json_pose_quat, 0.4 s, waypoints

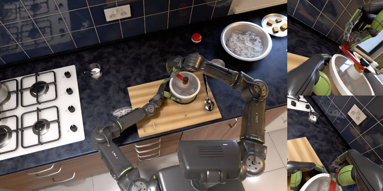R 592 -87 175, -1 0 -100, 91 41 -1, 4, tips 15 37 125, 24 56 126, 7 57 125, -10 40 66, -22 39 59. L 551 -103 67, -1 -97 -26, -100 1 0, 96, tips 15 27 115, 21 -115 119, 4 -113 121, -12 -113 118, -28 -105 102. Base. Camera -39 186 1263, 44 -7 -89, -25 -97 -4
{"right": {"position": [0.592, -0.087, 0.175], "rotation": [0.003, -0.541, -0.841, 0.004], "gripper": 0.004, "thumb": [0.015, 0.037, 0.125], "index": [0.024, 0.056, 0.126], "middle": [0.007, 0.057, 0.125], "ring": [-0.010, 0.040, 0.066], "little": [-0.022, 0.039, 0.059]}, "left": {"position": [0.551, -0.103, 0.067], "rotation": [0.432, 0.559, -0.564, 0.428], "gripper": 0.096, "thumb": [0.015, 0.027, 0.115], "index": [0.021, -0.115, 0.119], "middle": [0.004, -0.113, 0.121], "ring": [-0.012, -0.113, 0.118], "little": [-0.028, -0.105, 0.102]}, "base": [0.000, 0.000, 0.000]}

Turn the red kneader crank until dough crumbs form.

{"right": {"position": [0.628, -0.162, 0.174], "rotation": [0.000, -0.542, -0.840, 0.001], "middle": [0.006, 0.057, 0.125], "little": [-0.021, 0.039, 0.059]}, "left": {"position": [0.550, -0.105, 0.067], "rotation": [0.431, 0.559, -0.565, 0.428], "thumb": [0.014, 0.026, 0.115], "index": [0.021, -0.108, 0.122], "middle": [0.004, -0.112, 0.121]}}
